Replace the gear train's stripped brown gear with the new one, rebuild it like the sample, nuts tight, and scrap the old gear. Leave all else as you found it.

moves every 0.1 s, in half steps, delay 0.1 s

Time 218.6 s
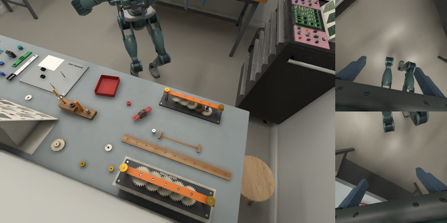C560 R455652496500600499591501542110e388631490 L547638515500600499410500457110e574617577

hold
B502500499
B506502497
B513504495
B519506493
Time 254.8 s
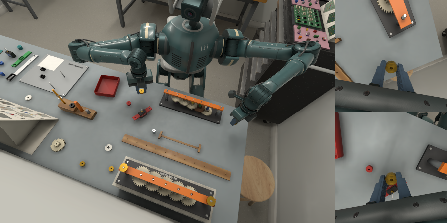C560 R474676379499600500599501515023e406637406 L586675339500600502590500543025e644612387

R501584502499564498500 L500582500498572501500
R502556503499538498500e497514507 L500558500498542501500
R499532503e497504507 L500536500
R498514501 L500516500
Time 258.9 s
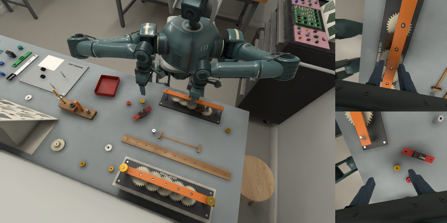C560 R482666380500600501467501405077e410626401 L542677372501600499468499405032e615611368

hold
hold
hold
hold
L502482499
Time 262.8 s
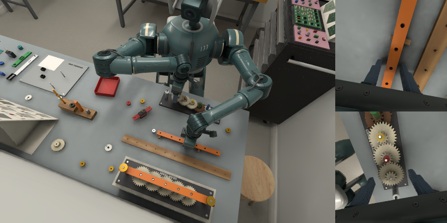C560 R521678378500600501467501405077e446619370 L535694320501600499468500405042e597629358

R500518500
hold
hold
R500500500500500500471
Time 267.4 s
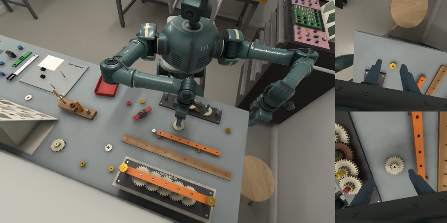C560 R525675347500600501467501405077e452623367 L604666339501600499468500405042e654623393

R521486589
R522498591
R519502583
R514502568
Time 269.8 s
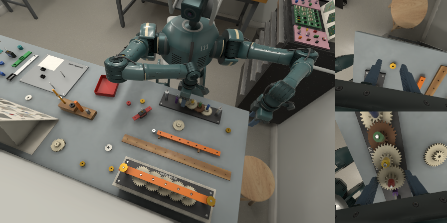C560 R532683374500600501467501406062e457621366 L604666339501600499468500405042e654623393

R498454501
R500452500
R499452498
R501456494
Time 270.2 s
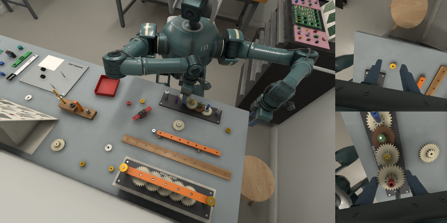C560 R531674374500600501467501406062e456617367 L604666339501600499468500405042e654623393

R503462483
R509470470
R516482448
R524494431
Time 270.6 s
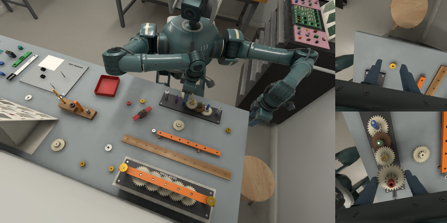C560 R533665370500600501467501406062e456614368 L604666339501600499468500405042e654623393

R526502420
R528504416
R528514419
R524528428
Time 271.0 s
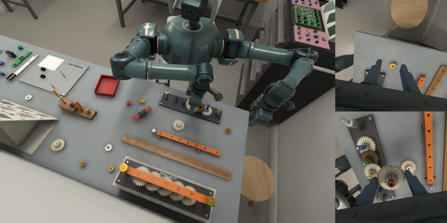C560 R539666352499600502467501406062e463617366 L604666339501600499468500405042e654623393

R518546445
R513562462
R508578480e508534490
R506584491e502534492
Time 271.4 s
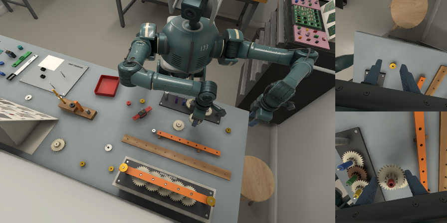C560 R542677342499600501467501406062e469623363 L604666339501600499468500405042e654623393

R502578499
R501566502
R499548503
R499532503
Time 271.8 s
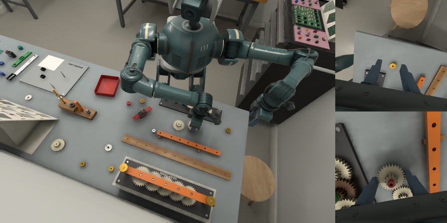C560 R543691342499600501467501406062e470630361 L604666339501600499468500405042e654623393

R500516500
R500504500499500498515
hold
hold
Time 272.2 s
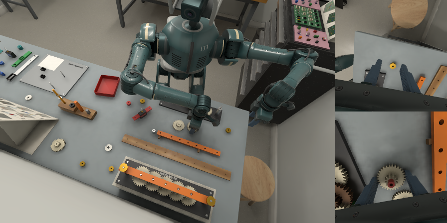C560 R543695342500600501467501406062e469632361 L604666339501600499468500405042e654623393

hold
hold
hold
R501474497
R501448497
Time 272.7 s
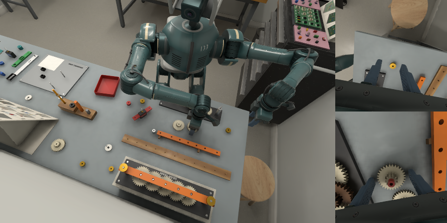C560 R543695342500600500467501406077e469632361 L604666339501600499468500405042e654623393

R500436500
R498438504
R498434511
R501432526
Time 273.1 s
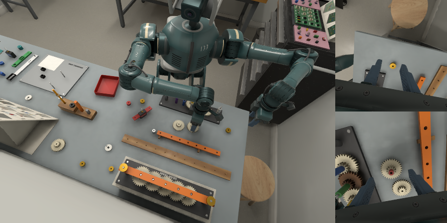C560 R542681342500600500467501406077e469626362 L604666339501600499468500405042e654623393

R498448552
R494466574
R493484587
R495496590
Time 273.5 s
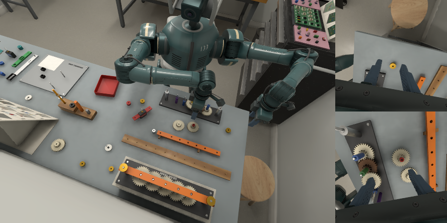C560 R542671354500600500467500406077e467620364 L604666339501600499468500405042e654623393

R499500582e497482507
R500500565e502484506
R501502538e502492503
R499502513
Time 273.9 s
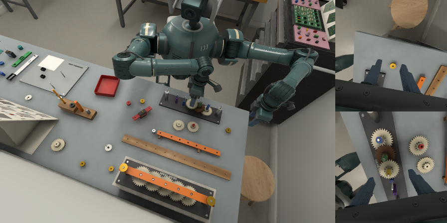C560 R541671369500600500467500406077e465616366 L604666339501600499468500405042e654623393

hold
hold
R502522499
R503544501
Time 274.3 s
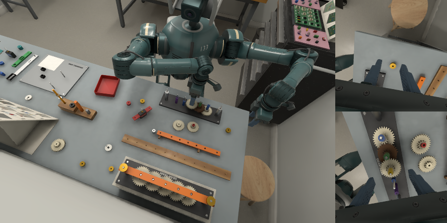C560 R541671371500600500467500406077e465616366 L604666339501600499468500405042e654623393

R501556502
R501554502
R500544500
R500530500
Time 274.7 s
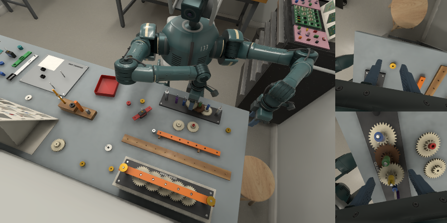C560 R541683371500600501467501406077e466621364 L604666339501600499468500405042e654623393

R500514500
hold
hold
R498500501501500502471
hold
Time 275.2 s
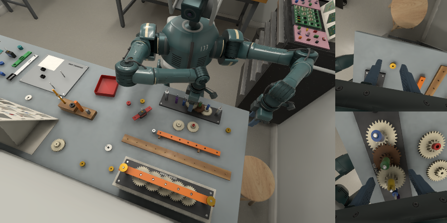C560 R541686371500600500467501406077e466623363 L604666339501600499468500405042e654623393

R500500500
hold
hold
hold
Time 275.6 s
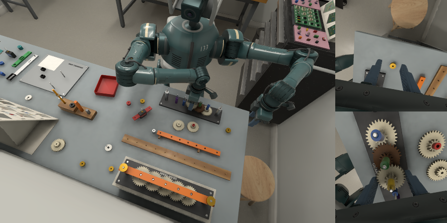C560 R541686371499600501467501406062e466623363 L604666339501600499468500405042e654623393

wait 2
R500482500
R500462500
R500448500
R499446498
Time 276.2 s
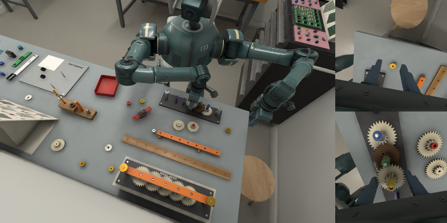C560 R541682371500600501467501406062e466621364 L604666339501600499468500405042e654623393

R499448498
R499454498
R493458493
R479466487
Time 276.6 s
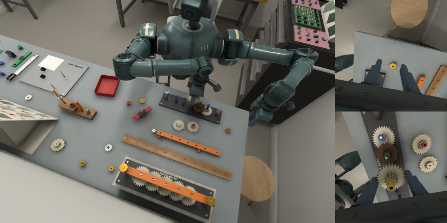C560 R541672371500600501467501406062e465616366 L604666339501600499468500405042e654623393

R456480477
R433492468
R421498461
R419500458e423512522
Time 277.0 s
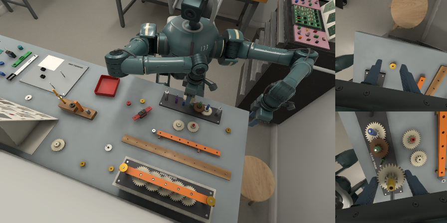C560 R532666366500600501467501406062e456616368 L604666339501600499468500405042e654623393

R421506457e430514525
R425514459e436522523
R437536467e449530517
R456558477e462532511
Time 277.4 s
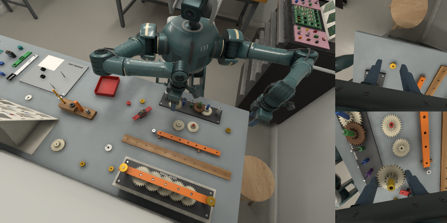C560 R515667357500600501467501406062e441620373 L604666339501600499468500405042e654623393

R477578487
R491588497
R496584501
R497572499
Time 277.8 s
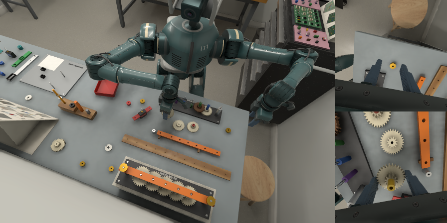C560 R509683354499600501467501406062e436628373 L604666339501600499468500405042e654623393

R500552500
R500534500
R500516500
R500506500499500498515
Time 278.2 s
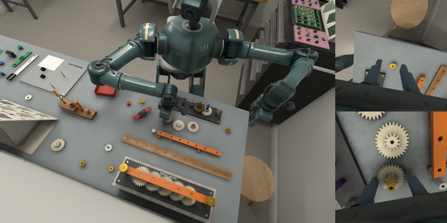C560 R508695354499600501467501406062e435634372 L604666339501600499468500405042e654623393

hold
hold
hold
hold
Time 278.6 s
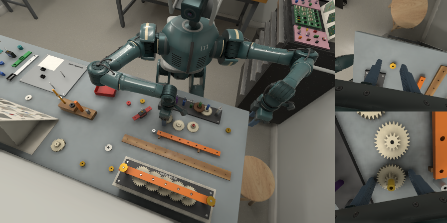C560 R509696354500600500467500406077e435635372 L604666339501600499468500405042e654623393

hold
R502470499 L471500517500500500492
R503438501 L438500534
R501416502 L416498547e477476479
R498408504 L407500552e469470475
